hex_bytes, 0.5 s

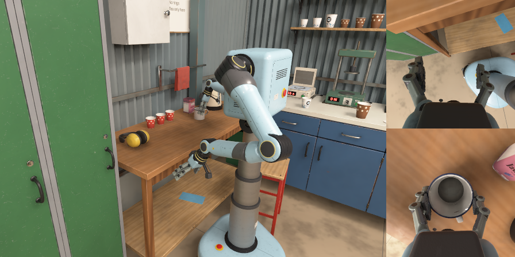R 62 593 1879, -35 94 -2, -8 -1 100, 83. L -24 672 1101, -47 83 31, 75 18 64, 104. Camera 1449, 1 36 93, 100 -2 0

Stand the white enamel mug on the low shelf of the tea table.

7C26546087CA7FE8CA4B6800800800800800800000
